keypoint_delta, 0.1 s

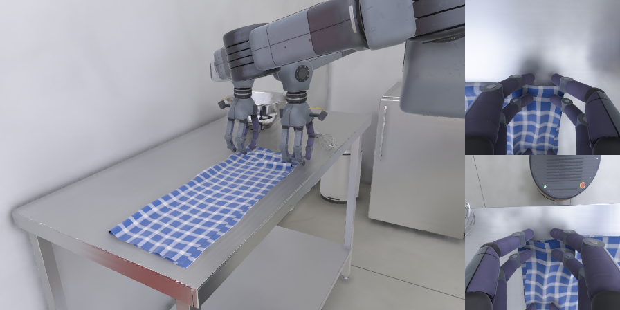R 191 433 1103, 5 100 0, -53 3 -85, 29, tips 22 -24 176, 22 24 176, -22 26 175, -22 -31 175. L 19 433 1219, -3 100 5, 53 -3 85, 29, tips 22 24 176, 22 -24 176, -22 -27 175, -22 25 175. Camera 453, -1 35 93, 100 4 0

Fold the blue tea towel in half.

R502502503505500507495501491t500495500i500506500m500514501r500499500 L501502503504500508494501492t500505500i500494500m500487501r500506500
